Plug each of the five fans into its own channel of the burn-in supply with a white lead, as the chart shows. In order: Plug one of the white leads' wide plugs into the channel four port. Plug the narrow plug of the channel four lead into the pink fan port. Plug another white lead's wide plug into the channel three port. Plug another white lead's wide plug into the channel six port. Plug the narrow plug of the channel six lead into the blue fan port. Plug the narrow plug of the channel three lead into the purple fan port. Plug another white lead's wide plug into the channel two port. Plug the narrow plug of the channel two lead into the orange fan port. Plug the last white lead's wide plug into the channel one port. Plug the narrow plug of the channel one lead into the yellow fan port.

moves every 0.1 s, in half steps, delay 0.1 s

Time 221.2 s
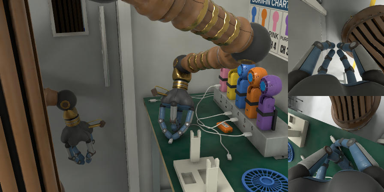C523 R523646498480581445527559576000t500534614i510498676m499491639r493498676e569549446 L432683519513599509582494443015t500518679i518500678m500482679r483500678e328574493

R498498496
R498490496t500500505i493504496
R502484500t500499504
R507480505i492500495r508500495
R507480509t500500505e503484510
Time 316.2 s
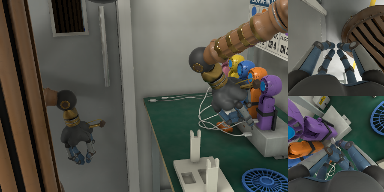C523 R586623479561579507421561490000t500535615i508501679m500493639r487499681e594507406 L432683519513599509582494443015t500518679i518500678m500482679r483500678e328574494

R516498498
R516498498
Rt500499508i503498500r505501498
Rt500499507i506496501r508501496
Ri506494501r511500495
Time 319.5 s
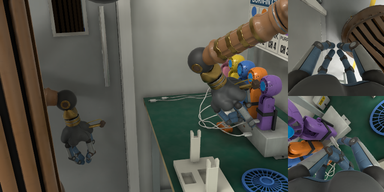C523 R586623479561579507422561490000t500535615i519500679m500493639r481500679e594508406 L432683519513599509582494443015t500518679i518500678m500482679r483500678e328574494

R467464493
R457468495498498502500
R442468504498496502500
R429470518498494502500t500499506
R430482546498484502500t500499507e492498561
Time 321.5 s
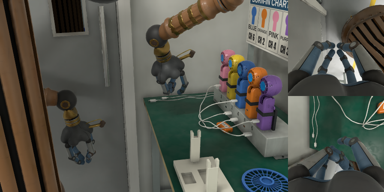C523 R528620547524589538457545422000t500535615i519500679m499493640r480500679e575504457 L432683519513599509582494443015t500518679i518500678m500482679r483500678e328574493

R466538582494448505500
R472542581496454504500t500499506
R482546574498468504500t500499507
R491548565498480502500
R497542549500488502500e463534532
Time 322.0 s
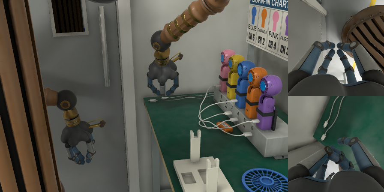C523 R519632571504592539493539408000t500535615i519500679m500493639r480500679e563508472 L432683519513599509582494443015t500518679i518500678m500482679r483500678e328574493

R500532534500494500500
R504516516502496500500t500499505
R502504502t500499504
hold
Rt500499505
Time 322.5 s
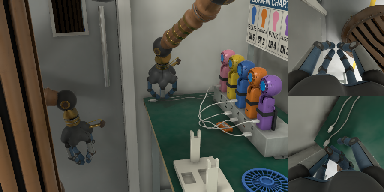C523 R518639580501592539499539408000t500535615i519500679m499493639r480500679e557513477 L432683519513599509582494443015t500518679i518500678m500482679r483500678e329574493

Rt500499506
Rt500500507
Ri494500499r506500499
hold
Ri494500499r506500499
Rt500499505i494500499r506500499
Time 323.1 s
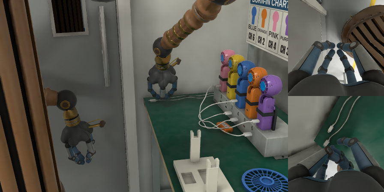C523 R518639580501592539499539408000t500535615i516500679m499493639r484500679e557514477 L432683519513599509582494443015t500518679i518500678m500482679r483500678e329574493

Ri494500499r506500499
hold
Ri499500501r502500501
Rt500499506i500500501r500500501
Rt500499507
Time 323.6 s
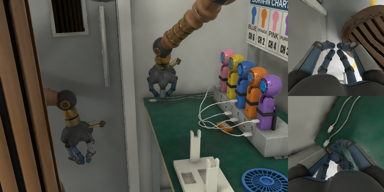C523 R518639580501592539499539408000t500535615i510500678m500493639r490500678e557514477 L432683519513599509582494443015t500518679i518500678m500482679r483500678e329574493

hold
hold
R500504516500506500500
R499510532500512500500t500499505
R498514538500512500500t500499504
R500512536500510500500
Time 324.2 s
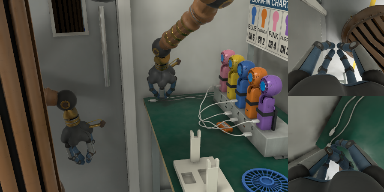C523 R518641585503592539494539408000t500535615i510500679m499493640r490500679e554516479 L432683519513599509582494443015t500518679i518500678m500482679r483500678e329574493

R499512524500508498500t500499505
R499510512502506498500t500499506
R498510504502502500500t500500507
R502510500
R502510496
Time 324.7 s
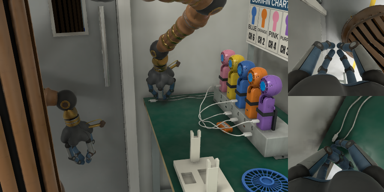C523 R518645590505592538489538408000t500535615i510500679m500493639r490500679e548521483 L432683519513599509582494443015t500518679i518500678m500482679r483500678e329574493

R499508494e494502505
R497506492t500499505
R499504488
R501504474500498500500r500503501
R502504460500496500500r500505501
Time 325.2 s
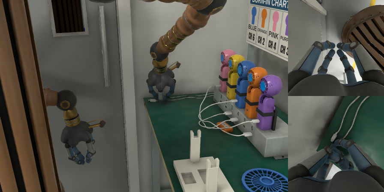C523 R518646589505592539489539409000t500535615i509497678m499493640r490498679e548521483 L432683519513599509582494443015t500518679i518500678m500482679r483500678e328574493

R504504443500496500500t500499506r500508501
R505504431498494500500r499510500
R506506427498494500500t500499507e547508455
R507506429498494500500r498510500e549516449
R506506427498494500500r496508501
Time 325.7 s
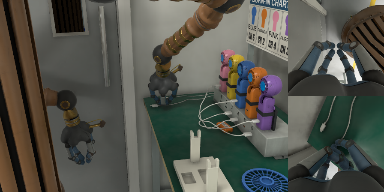C523 R520645574503592540494540408000t500535615i510498679m499493639r491501678e559519474 L432683519513599509582494443015t500518679i518500678m500482679r483500678e328574493

R506506427498494500500t500499505r495507502
R506506427498494500500t500499504r494504502
R509504429r494503503
R512504428t500499505r494501504
R514506428t500499506r497500502
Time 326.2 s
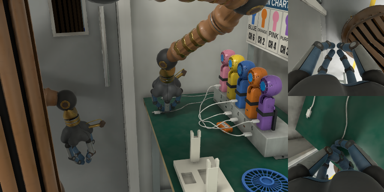C523 R522645556501592540498540408000t500535614i509499678m499493639r490501678e570519461 L432683519513599509582494443015t500518679i518500678m500482679r483500678e328575493

R514506428t500500507r499501502
R514506428r500505501
R514506428498502500500r501508500
R514506428r502510499
R514506428498502500500t500499505
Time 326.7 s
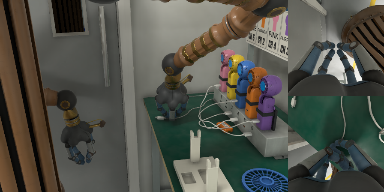C523 R526645538501592540497540408000t500535615i509498678m499493640r490497680e579519448 L432683519513599509582494443015t500518679i518500678m500482679r483500678e328575493

R516506428r502510498
R514506428498502500500r501510498
R514506428498504498500r500509498
R515506430t500499506r498506500
R515506430498504500500t500499507r496502502
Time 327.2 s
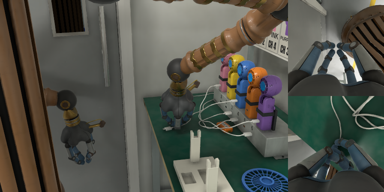C523 R530645520503592540495540408000t500535615i510497679m499493639r492504677e586520433 L432683519513599509582494443015t500518679i518500678m500482679r483500678e328575493

R514504428r496498503
R514504428498504500500r498496502
R515506430498504500500r500496501
R515506430498504500500t500499505r502498500
R514504428498504500500t500499504r504503500
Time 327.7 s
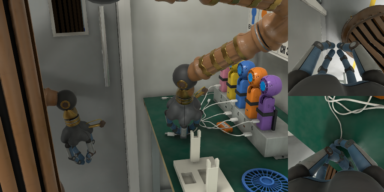C523 R534646502504592539492539408000t500535615i509496678m499493640r489496679e591520417 L432683519513599509582494443015t500518679i518500678m500482679r483500678e328575494

R515498432498506500500r505508499
R511480449498506498500t500499505r505510498
R505462467498508500500t500499506r504510497
R501462488500524500500t500500507r499501499e501504474
R500472502500540498500r498497500e494542481
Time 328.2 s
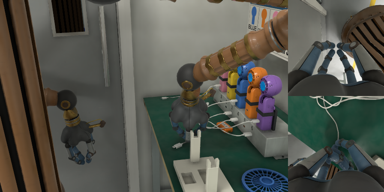C523 R537640489507592538485539409000t500535614i510500679m499492639r493506678e593516403 L432682519513599509582494443015t500518679i518500678m500482679r483500678e328575494

R501476510500552500500r497495501e487558495
R501478512500556500500r498496501
R499478512500558498500t500499505
R499478512500558498500
R501478512502558498500
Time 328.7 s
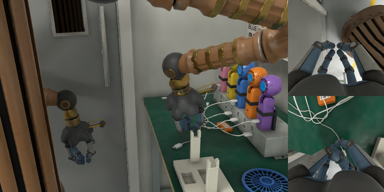C523 R538634492524592530442539428000t500535615i510500679m499493640r490500679e590529402 L432683519513599509582494443015t500518679i518500678m500482679r483500678e328574494

R501478512502558496500
R501480510500554496500t500499506
R499482510500548498500t500499507e483532544
R501486508500540498500e486518540
R499490506500528498500e487516530
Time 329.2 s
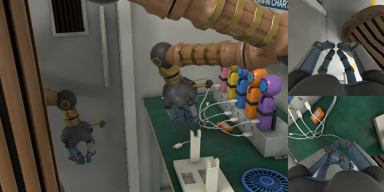C523 R540628495537592516415540464000t500535615i510500679m499493639r490500679e585543410 L432683519513599509582494443015t500518679i518500678m500482679r483500678e328575494

R498494502500516498500
Rt500499505
Rt500499504
hold
R500498504t500499505
R497494528t500499506
